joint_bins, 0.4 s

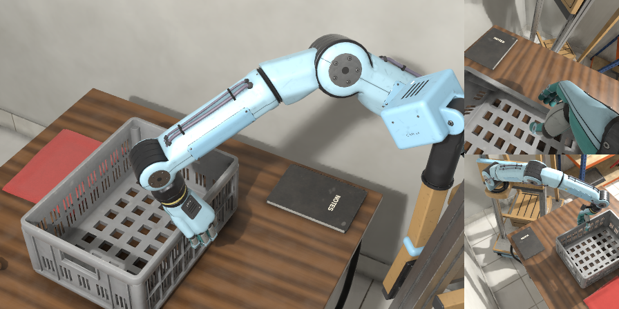R joints -63 57 30 68 -29 84 -122, 414 556 878, 50 5 -86, -62 -68 -40, 51, tips 15 15 125, 21 81 126, 4 80 125, -13 81 121, -27 82 109. Torso joints 580. Camera -519 763 1935, 70 -22 -67, -29 -96 2

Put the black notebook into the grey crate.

140 106 133 135 147 139 142 140 128 126 128 127 129 128 128 129 128 128 128 128 128 130 128 128
